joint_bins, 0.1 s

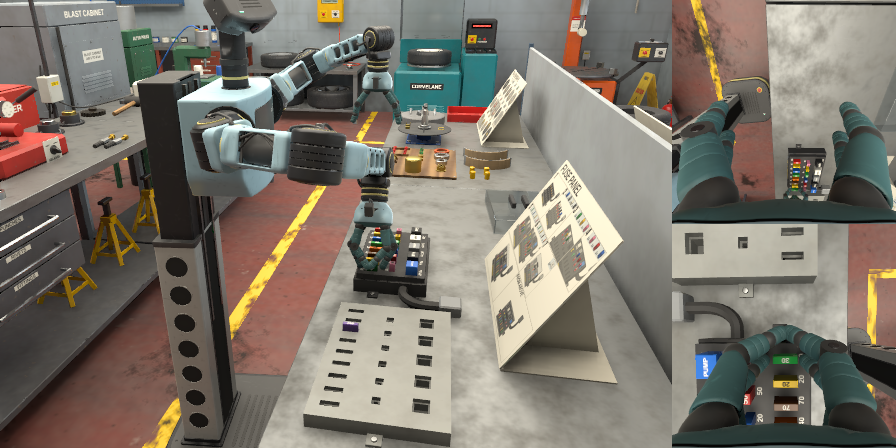R joints 100 43 -113 120 -96 97 83, 380 -222 928, -3 -42 -90, -99 11 -2, 0, tips 19 -3 130, 19 6 132, -19 25 131, -19 -25 132. L joints 124 74 -97 116 -70 108 39, 381 309 1129, 0 0 -100, 99 -11 0, 112, tips 19 66 131, 19 -66 131, -19 -66 131, -19 66 131. Torso joints 705. Base. Camera 396 -1248 1473, -8 91 -40, 100 8 -1

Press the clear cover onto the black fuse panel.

129 128 129 128 129 129 128 0 128 117 134 128 140 138 128 127 128 128 129 128 128 128 128 128 128 128 128 255 128 128 128 128 128 128 128 128 128 128 128 128 128 128 128 128
